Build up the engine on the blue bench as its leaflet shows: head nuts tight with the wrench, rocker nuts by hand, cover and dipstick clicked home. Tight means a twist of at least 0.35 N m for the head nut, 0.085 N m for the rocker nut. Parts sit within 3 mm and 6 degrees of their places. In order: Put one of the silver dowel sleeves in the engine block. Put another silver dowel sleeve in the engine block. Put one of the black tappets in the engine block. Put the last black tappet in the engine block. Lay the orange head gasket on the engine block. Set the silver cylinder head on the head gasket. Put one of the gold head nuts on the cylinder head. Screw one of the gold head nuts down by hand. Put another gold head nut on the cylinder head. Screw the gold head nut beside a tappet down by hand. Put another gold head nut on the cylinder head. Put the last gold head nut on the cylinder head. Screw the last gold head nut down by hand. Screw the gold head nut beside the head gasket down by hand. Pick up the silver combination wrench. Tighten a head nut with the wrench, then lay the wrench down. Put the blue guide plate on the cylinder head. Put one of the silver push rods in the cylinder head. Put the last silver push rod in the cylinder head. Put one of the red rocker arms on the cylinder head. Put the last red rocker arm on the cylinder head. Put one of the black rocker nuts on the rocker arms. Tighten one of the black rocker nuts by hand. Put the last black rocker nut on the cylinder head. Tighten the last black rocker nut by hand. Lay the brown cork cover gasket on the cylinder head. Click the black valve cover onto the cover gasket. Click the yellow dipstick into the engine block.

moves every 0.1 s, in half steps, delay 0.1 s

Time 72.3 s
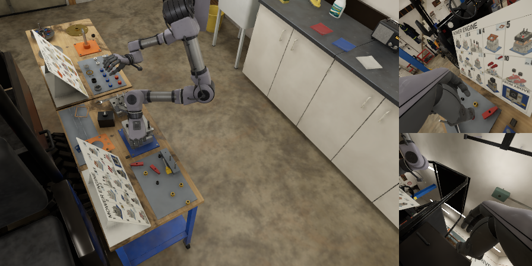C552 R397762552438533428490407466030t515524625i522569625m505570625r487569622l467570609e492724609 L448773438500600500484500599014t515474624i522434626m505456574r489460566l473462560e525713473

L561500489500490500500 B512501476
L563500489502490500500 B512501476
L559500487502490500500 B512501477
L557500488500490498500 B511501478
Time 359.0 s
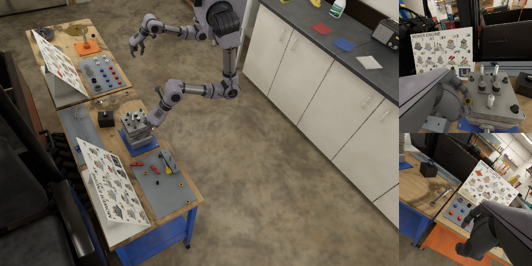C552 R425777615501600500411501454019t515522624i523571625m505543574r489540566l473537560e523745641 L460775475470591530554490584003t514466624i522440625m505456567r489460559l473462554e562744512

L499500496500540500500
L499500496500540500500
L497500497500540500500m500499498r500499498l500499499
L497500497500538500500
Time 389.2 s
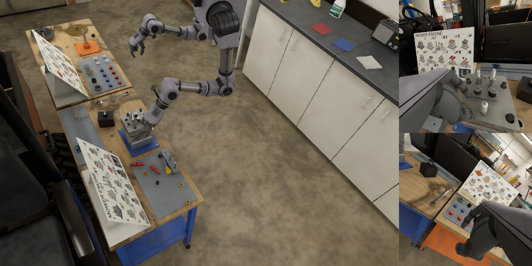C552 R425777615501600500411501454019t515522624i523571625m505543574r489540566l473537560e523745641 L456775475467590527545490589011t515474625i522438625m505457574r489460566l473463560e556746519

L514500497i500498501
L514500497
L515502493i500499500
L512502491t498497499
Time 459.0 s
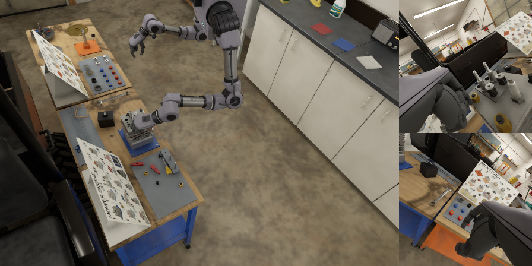C552 R425777615501600500411501454019t515522624i523571625m505543574r489540566l473537560e523745641 L447774461465594504592534519000t521456580i520456623m505456574r489460566l473463560e562739491

L482500504i500498501
L480500504i500497501
L479502509i500494502
L481502514
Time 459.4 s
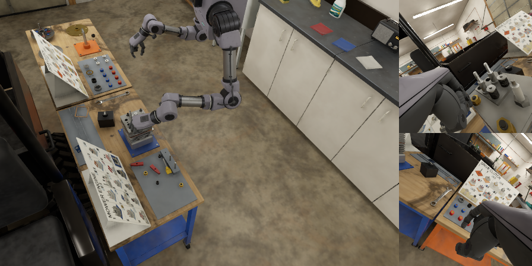C552 R426777614501600500411501454019t515522624i523571625m505543574r489540566l473537560e523745641 L445774461465594503592534519000t521457580i520461621m505456574r489460566l473463560e559740492

L484502520i501489505
L485500528i501485507
L487500534i501483508
L490500537i502482508
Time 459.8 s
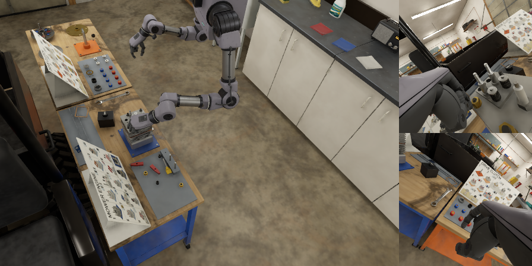C552 R426777613501600500411501454019t515522624i523571625m505543574r489540566l473537560e523745641 L443774461466594502593533518000t521456580i519465618m505456574r489460566l473463560e557741494

L493502542i502481508
L494502546i502480508
L495500542i502476510
L497500517i502474511
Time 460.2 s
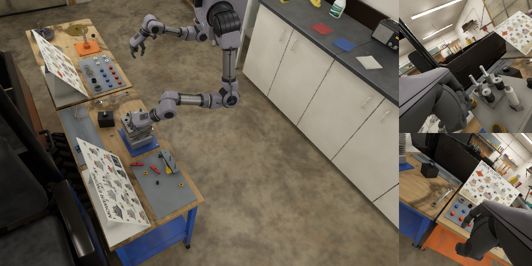C552 R426777614501600500411501454019t515522624i523571625m505543574r489540566l473537560e523745641 L444774466465594503592533518000t521456580i519467617m505456574r489460566l473463560e558742497

L502492500i501489504
L502486500i501492502
L503480493i499507498
L508484478i499510497
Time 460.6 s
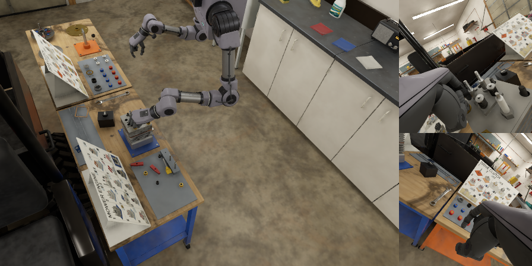C552 R425777615501600500411501454019t515522624i523571625m505543574r489540566l473537560e523745641 L444772468465594504592534519000t521456580i521442628m505456574r489460566l473463560e559742499

L510492471
L515504472
L513512477i500502499
L509520486
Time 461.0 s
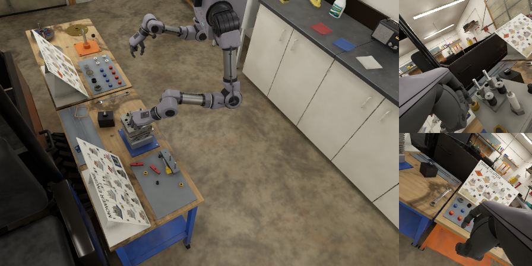C552 R425777615501600500411501454019t515522624i523571625m505543574r489540566l473537560e523745641 L446770463465594504592534519000t521456580i520452625m505456574r489460566l473463560e562739492

L503520497i500502500
L497514505i500502500
L491506504i500501500
L486504503
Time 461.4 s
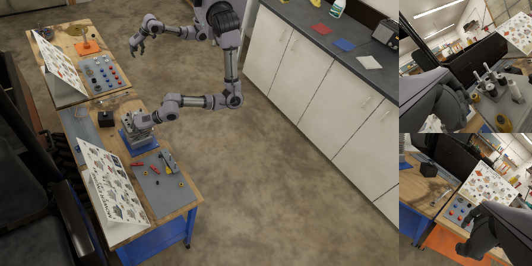C552 R425777614501600500411501454019t515522624i523571625m505543574r489540566l473537560e523745641 L447774461465594504592534519000t521456580i520454624m505456574r489460566l473463560e562739491

L482502504i500497501
L481500506i500496501
L480500510i500496502
L481500516i501493503
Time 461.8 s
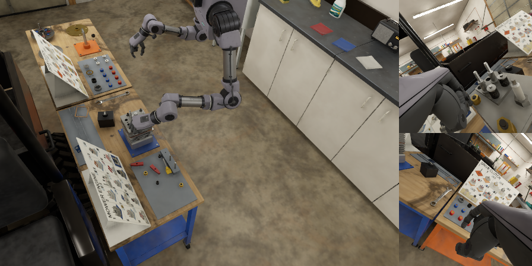C552 R426777614501600500411501454019t515522624i523571625m505543574r489540566l473537560e523745641 L445774461465594503592534519000t521457580i520458623m505456574r489460566l473463560e559740492

L484500520
L489500525i501493502
L497500523
L504500518
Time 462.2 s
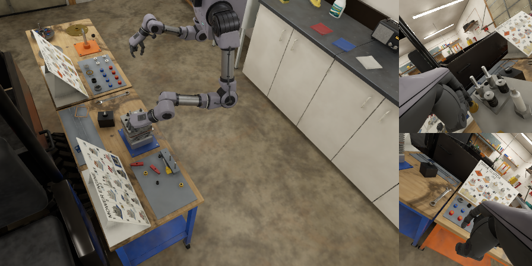C552 R425777615501600500411501454019t515522624i523571625m505543574r489540566l473537560e523745641 L441774464465593504592534519000t521456580i521451625m505456574r489460566l473463560e556742496

L507500513i500497501
L511500512
L513500512i500499501
L510496508i500502499
